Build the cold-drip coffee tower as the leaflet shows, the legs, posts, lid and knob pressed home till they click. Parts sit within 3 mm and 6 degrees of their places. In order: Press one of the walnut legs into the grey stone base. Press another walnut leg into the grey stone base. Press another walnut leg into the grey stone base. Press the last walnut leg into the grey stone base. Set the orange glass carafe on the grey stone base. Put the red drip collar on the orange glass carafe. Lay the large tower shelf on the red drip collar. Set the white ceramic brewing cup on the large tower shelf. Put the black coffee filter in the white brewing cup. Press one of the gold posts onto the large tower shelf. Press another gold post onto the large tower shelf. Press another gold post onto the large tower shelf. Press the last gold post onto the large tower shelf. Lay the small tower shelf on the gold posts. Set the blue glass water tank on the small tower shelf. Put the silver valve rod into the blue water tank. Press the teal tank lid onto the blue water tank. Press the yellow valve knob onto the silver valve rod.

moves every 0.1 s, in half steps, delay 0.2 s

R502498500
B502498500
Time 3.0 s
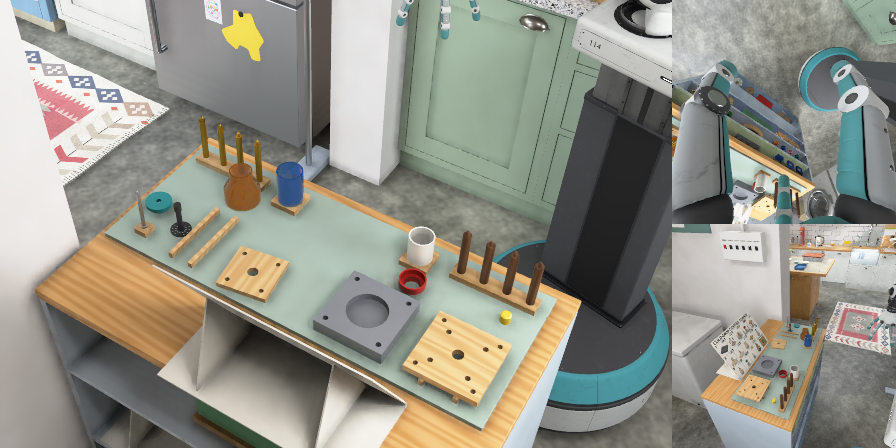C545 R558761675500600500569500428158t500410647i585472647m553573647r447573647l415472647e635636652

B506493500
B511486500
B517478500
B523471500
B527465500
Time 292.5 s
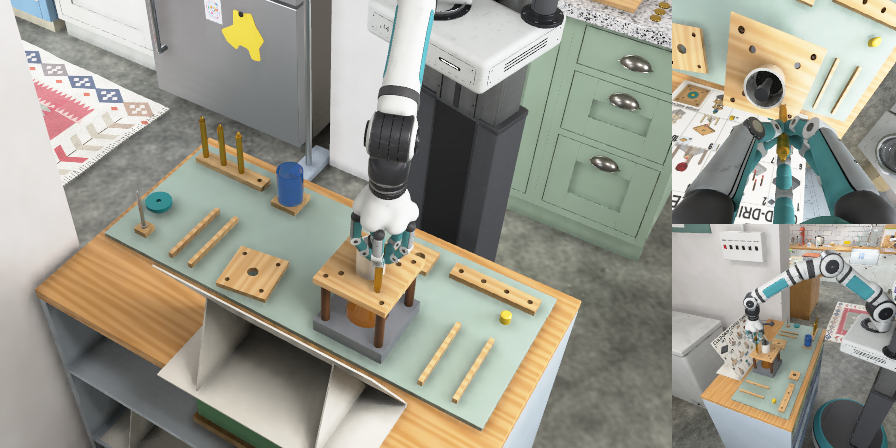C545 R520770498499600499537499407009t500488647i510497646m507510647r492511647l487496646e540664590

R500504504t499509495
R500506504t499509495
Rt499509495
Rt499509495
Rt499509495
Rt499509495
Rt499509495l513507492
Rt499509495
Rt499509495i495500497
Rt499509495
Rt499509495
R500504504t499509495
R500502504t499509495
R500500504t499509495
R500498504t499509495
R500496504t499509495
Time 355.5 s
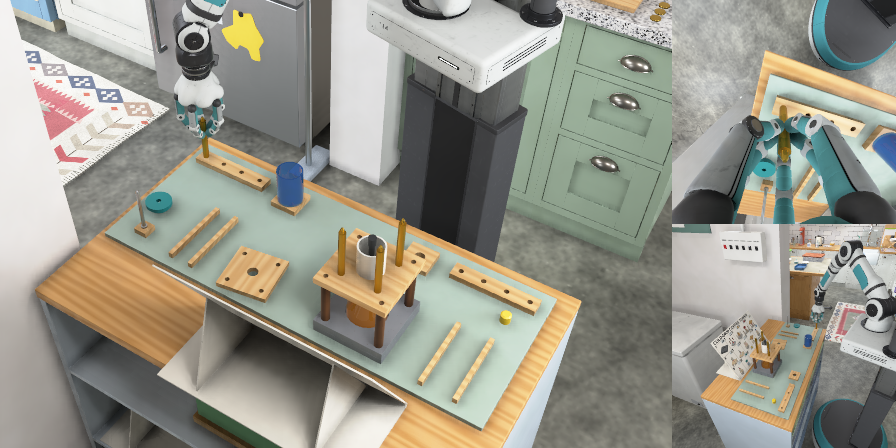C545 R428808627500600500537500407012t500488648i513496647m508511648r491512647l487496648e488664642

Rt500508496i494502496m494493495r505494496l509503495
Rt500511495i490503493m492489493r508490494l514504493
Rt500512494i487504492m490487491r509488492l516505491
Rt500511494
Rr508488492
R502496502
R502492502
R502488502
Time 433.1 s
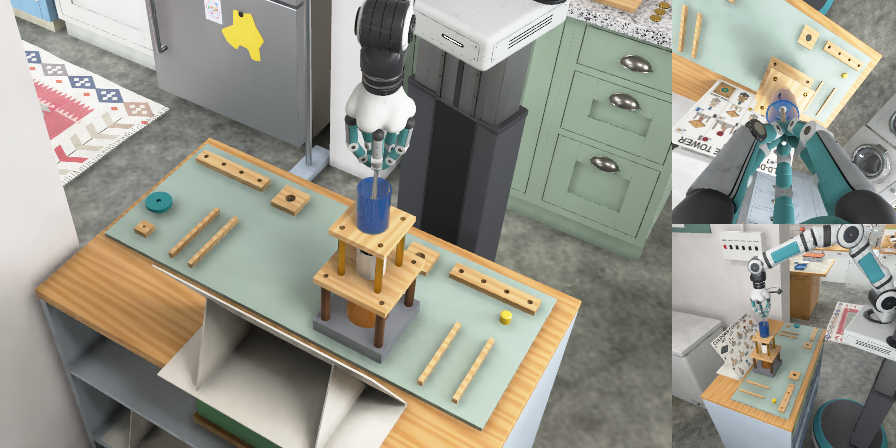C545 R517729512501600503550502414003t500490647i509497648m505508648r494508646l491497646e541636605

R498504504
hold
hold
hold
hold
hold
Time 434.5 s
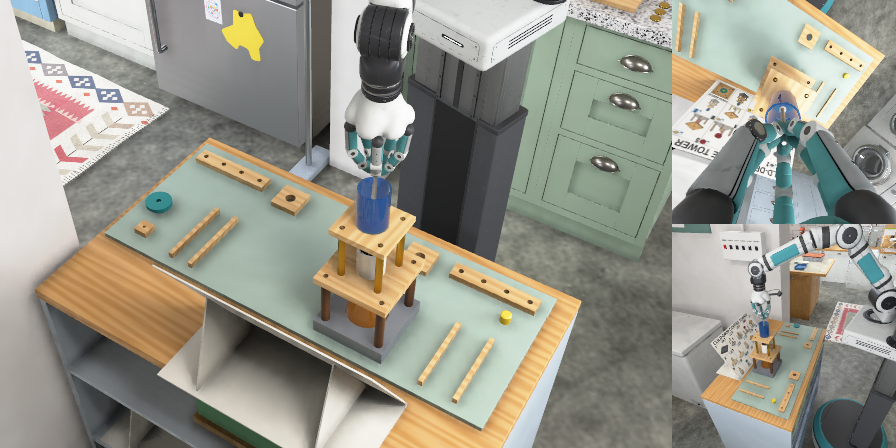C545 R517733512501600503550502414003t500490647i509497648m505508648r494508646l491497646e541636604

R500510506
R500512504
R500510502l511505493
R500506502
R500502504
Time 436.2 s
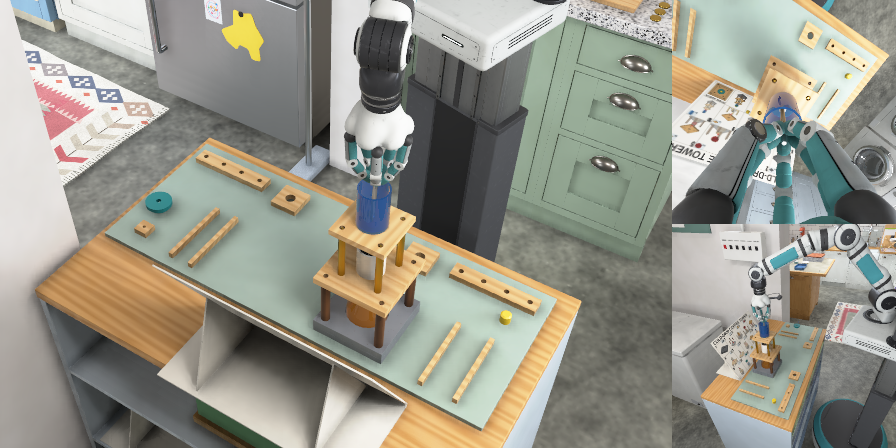C545 R517737512501600503550502414003t500490647i509497648m505508648r494508646l491497646e540638603

R500502504
hold
R502500504
hold
hold
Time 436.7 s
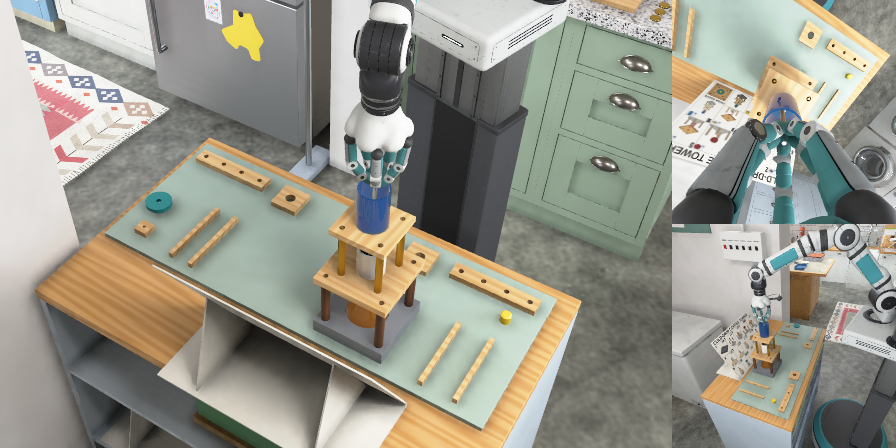C545 R517738512501600503550502414003t500490647i509497648m505508648r494508646l491497646e540638602

hold
R498498502
R498500502
R498502502
R500502502
R498502502
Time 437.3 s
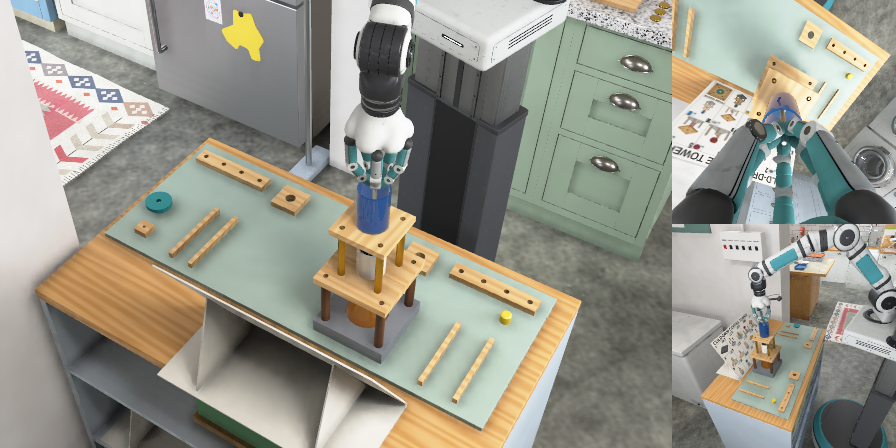C545 R517739512501600503550502414003t500490647i509497648m505508648r494508646l491497646e540638602

hold
R498500502
hold
R500500504
hold
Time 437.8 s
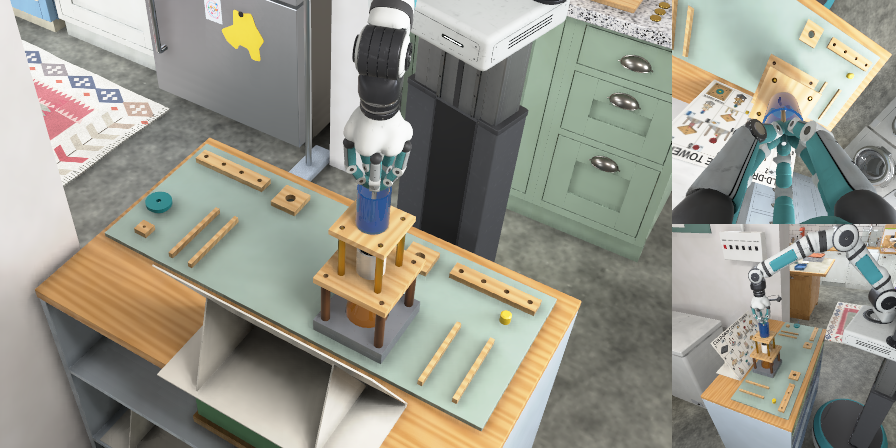C545 R517740511501600503550502414003t500490647i509497648m505508648r494508646l491497646e540639602

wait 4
R500498504
R500500504
R498502506
hold
hold
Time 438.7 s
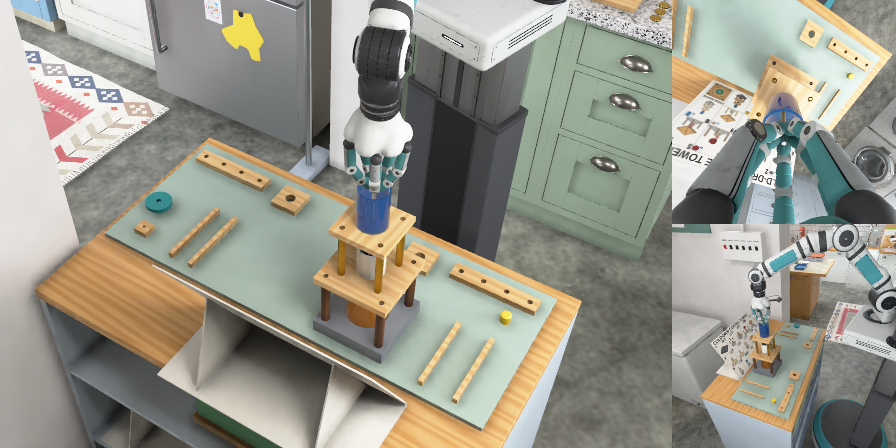C545 R517741512501600503550502414003t500490647i509497648m505508648r494508646l491497646e540639601

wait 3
Ri493503496m493492494r506489493l512503493
hold
hold
Rt500505497i496501498m496496497r503494497l506502497
Rt500499500i500499500m500499500r501500500l500501500
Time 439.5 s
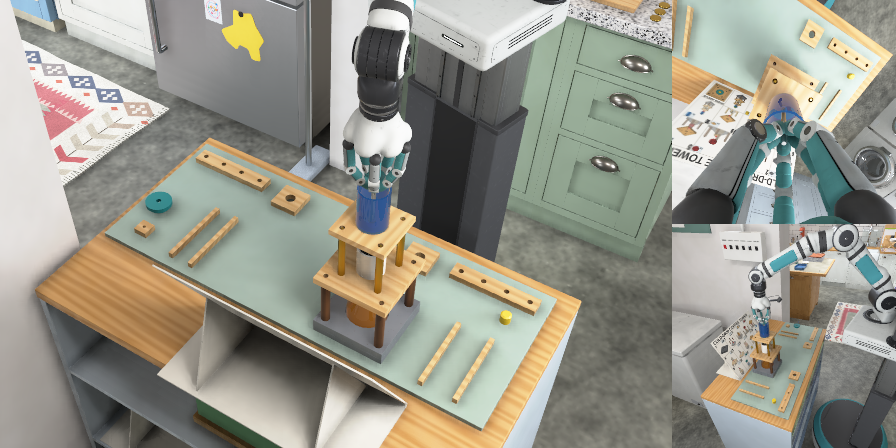C545 R516741512501600503550502414004t500490647i509498648m505508648r494508647l491497646e540639601

Rm501500500r500501500l499500500
Rt500499500i501500500m500501500
R500500504m500501499r499501499l499500499
Rt500499499i501500499m501501499
Rt500495499i505498499m503504499r497504499l495499499
Rt500492500i508497499m506508499r495507500l491497500
Rt500490500i510496500m507509499r493509501l489496501
Rt500490500i511496500m507509499r493510501l488496501
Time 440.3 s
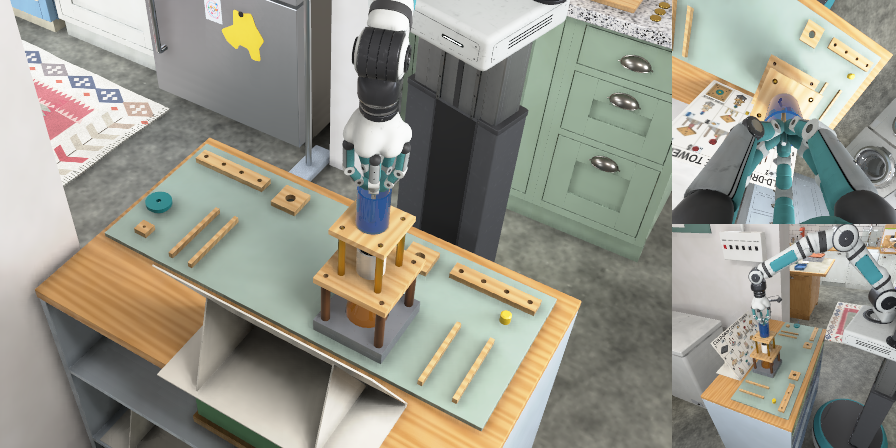C545 R516741512501600503550502414009t500487647i511497647m507510648r493510646l488496646e540639601

Rt500490500i511496500m507509500r493510501l489496501
Rt500489500i511496500m507509500r493510500l489496500
Rt500489500i511496500m507509500r493510500l489496500
Rt500489500i511496500m507509500r493510500l488496500
Rt500489500i511497500m507509500r493510500l488496500
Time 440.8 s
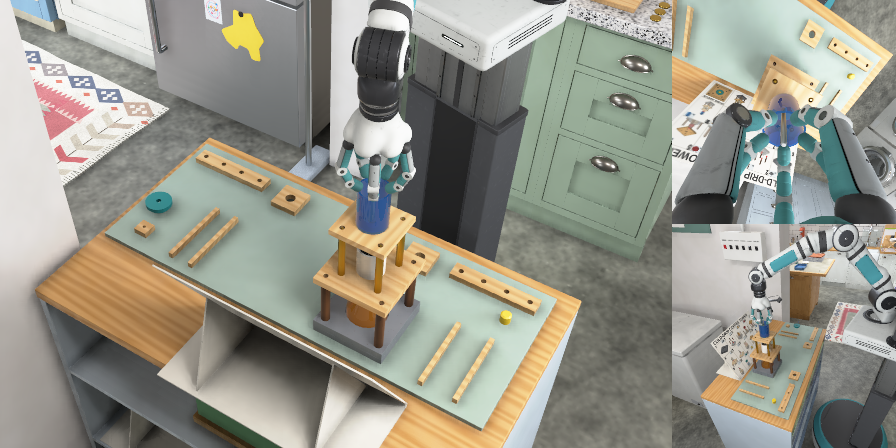C545 R516741512501600503550502414041t500472647i526491647m516523647r483523647l472491647e540639601

Rr496506500l493498500
Rm503504500l497499500
Ri502499500
hold
hold
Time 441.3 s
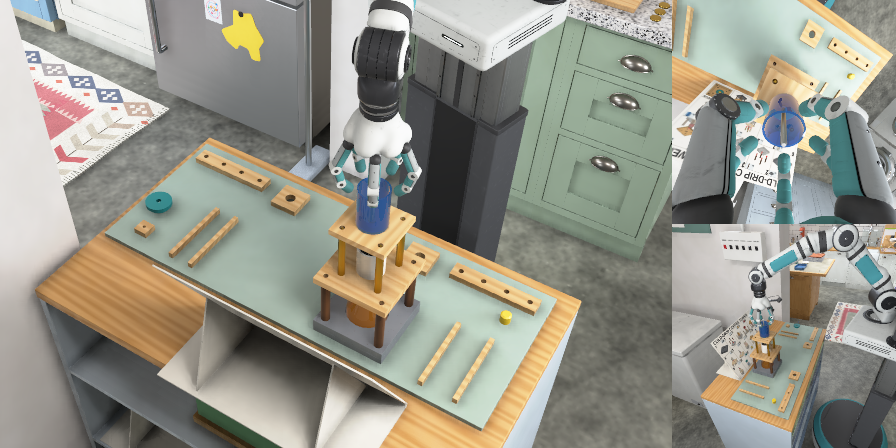C545 R516741512501600503550502414070t500457647i540487647m525534647r475535647l459486646e540639601

R500494504
R500488504
R500482504
R500476504
R500472504
R500472504
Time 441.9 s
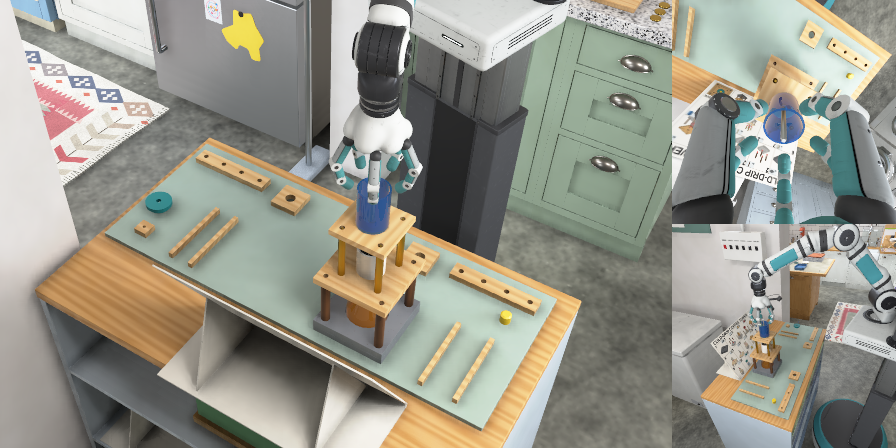C545 R516739512501600503550502414070t500457647i540487647m525534647r475535647l459486646e540638602

R500472504
R500472504
R500476504
R500482504
R500488504
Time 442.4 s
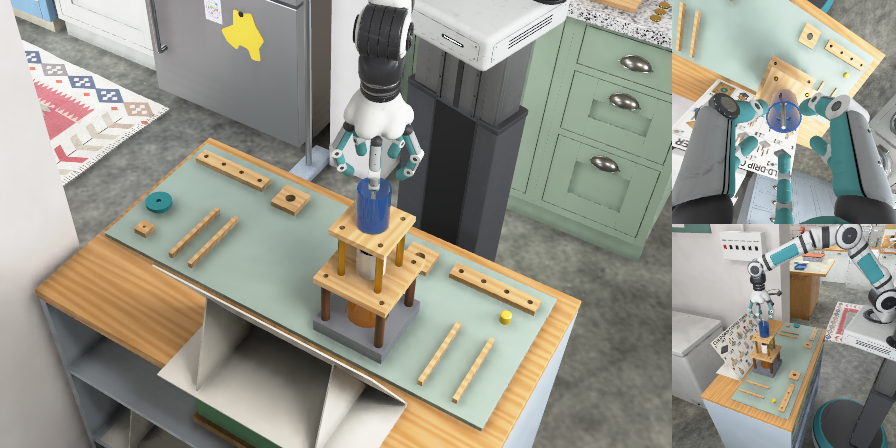C545 R516731512501600503550502414070t500457647i540487647m525534647r475535647l459486646e541637604

hold
R500496502
hold
hold
hold
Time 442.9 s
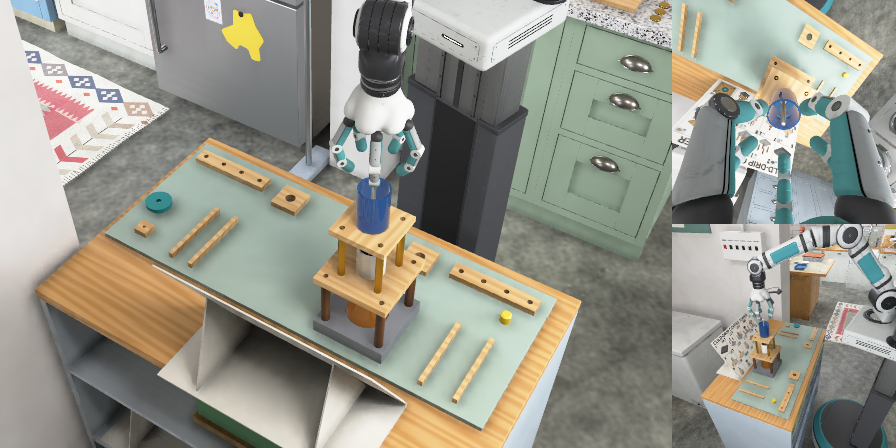C545 R516730512501600503550502414070t500457647i540487647m525534647r475535647l459486646e541636605

R483500517498496500500
R464502530498494500500
R442502543498492500500
R431506552498490500500
R425508557498490500500
R427508556498490500500
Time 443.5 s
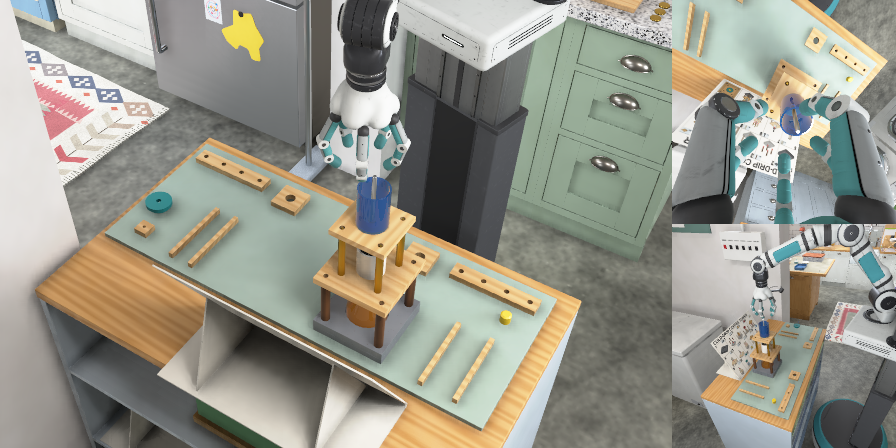C545 R509730517501600502554501416070t500457647i540487647m525535647r475535647l459486646e538634608

R429512558498490502500
R429514558498490502500
R429522558500492500500
R431534554500496500500
R435544550
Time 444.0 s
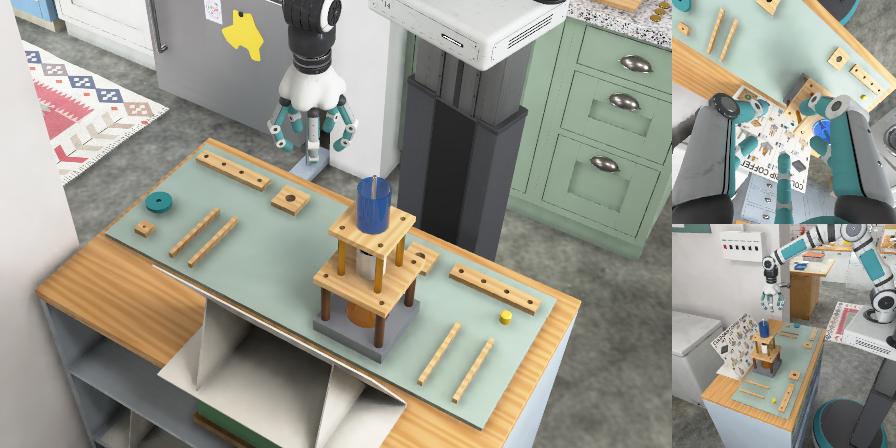C545 R489734531500600500562500421070t500457647i540487647m525535647r475535647l459486646e532631615

R439548550
R441548548
R441550548
R439550548
R437550548
